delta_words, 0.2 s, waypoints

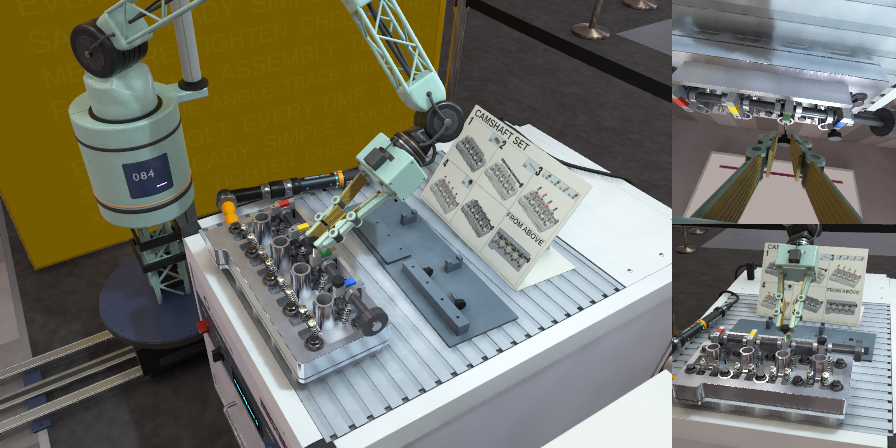R -29 780 927, -71 57 -41, 50 0 -87, 24. Camera 995, 0 63 78, 100 0 0

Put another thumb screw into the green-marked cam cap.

R down 9 tipaway 0 close 24
